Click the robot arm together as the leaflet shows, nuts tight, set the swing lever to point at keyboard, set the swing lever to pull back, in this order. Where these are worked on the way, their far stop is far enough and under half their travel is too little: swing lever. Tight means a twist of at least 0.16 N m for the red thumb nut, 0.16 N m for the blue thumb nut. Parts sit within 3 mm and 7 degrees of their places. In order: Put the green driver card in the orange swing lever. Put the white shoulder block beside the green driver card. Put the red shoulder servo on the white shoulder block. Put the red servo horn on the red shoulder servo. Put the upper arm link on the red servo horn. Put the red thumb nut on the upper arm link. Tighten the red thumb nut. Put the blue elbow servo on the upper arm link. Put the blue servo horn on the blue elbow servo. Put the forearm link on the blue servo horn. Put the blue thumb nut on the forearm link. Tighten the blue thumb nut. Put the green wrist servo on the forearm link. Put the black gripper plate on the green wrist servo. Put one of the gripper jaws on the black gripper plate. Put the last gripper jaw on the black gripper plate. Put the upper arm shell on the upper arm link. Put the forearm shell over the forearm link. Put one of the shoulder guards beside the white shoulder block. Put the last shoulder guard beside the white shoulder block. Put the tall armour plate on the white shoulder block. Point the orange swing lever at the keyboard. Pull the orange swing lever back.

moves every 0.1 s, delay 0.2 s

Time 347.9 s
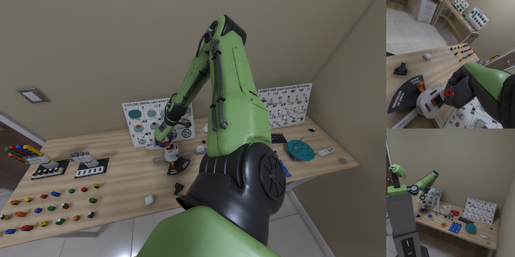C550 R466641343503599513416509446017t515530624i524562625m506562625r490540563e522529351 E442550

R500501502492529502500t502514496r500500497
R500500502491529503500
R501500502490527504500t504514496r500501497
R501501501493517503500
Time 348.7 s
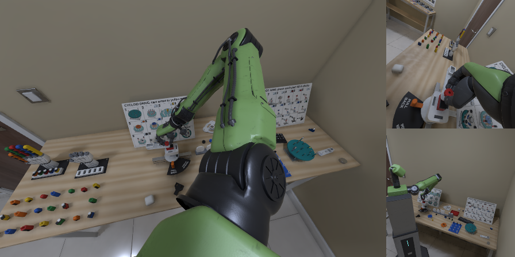C550 R466641343500600493400500503017t515530624i524562625m507562625r490541557e535536351 E442550

R500500500t500497500i500503500m500503500
Rt500496500i500504500m500504500
Rt501496500i500506500m500506500r500500504
Rt501498500r500500505
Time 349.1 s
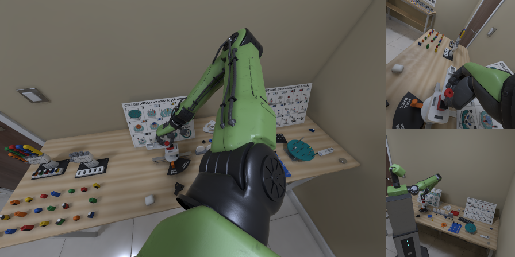C550 R466641343500600493400500503023t514526624i524564625m507565625r490540558e535536351 E442550

Rr500500505
Rr500500504
R500500500501497500500
R499499499506483498500
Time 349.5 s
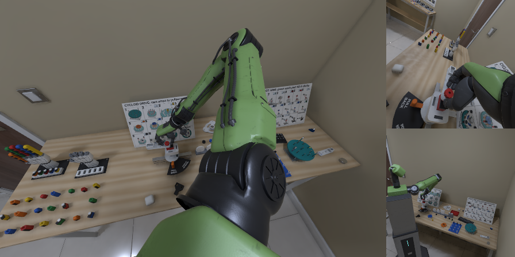C550 R466641343500600493400500503031t515524624i524569625m507570625r490540564e535536351 E442550

R499499497510468497500
R499499497513458497500
R499500497512458497500t500503500i500496500m500496500
R500500498507473498500t500504500i500495500
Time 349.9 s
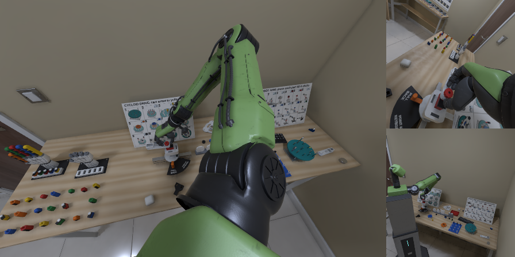C550 R466640343503600504404504473031t515524624i524570625m507570625r490540566e527531351 E442550

Ri500495500m500496500
R501500500t500503500i500495500m500496500
R501500500500500500500t500498500i500495500m500496500
Ri500495500m500496500
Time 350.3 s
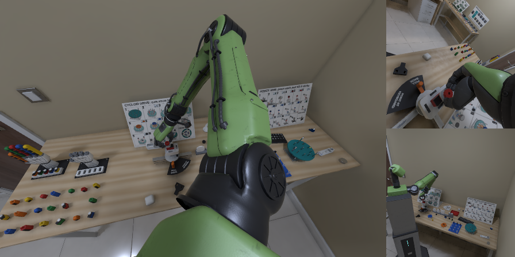C550 R466640343502599513418509444024t515527624i524564625m507566625r490540566e521529351 E442550

Rt501500500i499499500m499500500
Rt501507499i499497499m500498499r500501500
Rt501512498i499495498m500496498r500500497
Rt501510498m500497499
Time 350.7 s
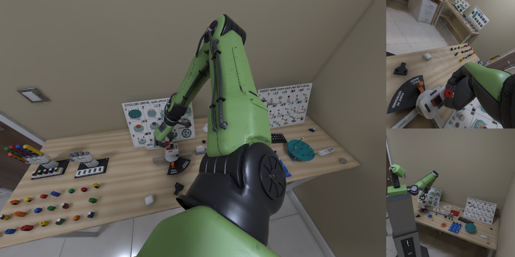C550 R466640343502599513418509444022t515526624i524562626m506563625r490540566e521529351 E442550

R500500500500502500500t500506499r500500497
R499500500498512500500t500507498m500497499r500500497
R499500501496523501500
R500500502493529501500t501510498i499494499m500496499r500500497
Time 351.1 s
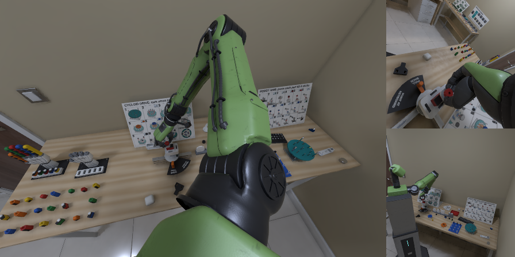C550 R466640343503599513416509446018t515528624i524561625m506562625r490540562e522529351 E442550

R500500502492530502500t502510498r500501497
R500500502491529503500
R501501502490526504500
R501501502493517503500t504512497i498494498m500495498r500501498
